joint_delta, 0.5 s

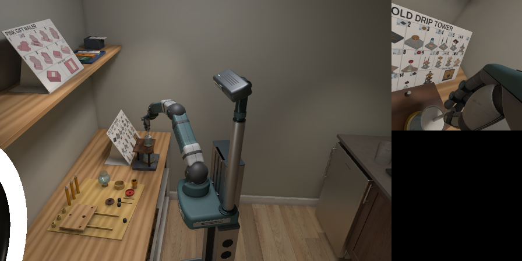R joints 75 43 72 27 -2, 257 -686 294, -1 -2 -100, 28 -96 2, 3, tips 15 36 124, 24 53 125, 6 56 125. Torso joints 706. Base. Camera 357 1150 1252, -21 -86 -47, -98 22 4

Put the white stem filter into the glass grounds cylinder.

R500526518456500497t500507498i499498499m500495498
